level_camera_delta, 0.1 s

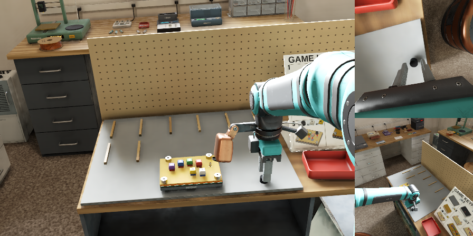R 198 632 804, 0 100 0, 4 0 -100, 34. Base. Camera 1412, -3 49 87, 100 6 0

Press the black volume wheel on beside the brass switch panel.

R499507501 B500500500
